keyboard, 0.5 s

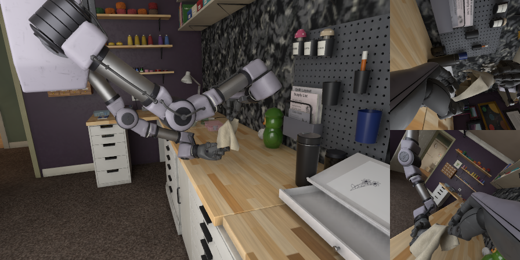R 136 198 937, -21 90 38, -47 -43 77, 0, tips 15 37 125, 21 50 125, 5 49 125, -12 42 59, -27 39 53. L 94 319 937, 27 -43 -86, -96 -20 -20, 30, tips 15 -24 124, 22 -69 125, 5 -69 125, -11 -40 66, -27 -38 59. Base. Camera 495, -1 26 97, 100 4 0

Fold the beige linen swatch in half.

R> r1 L> d1 r2 k2 q1
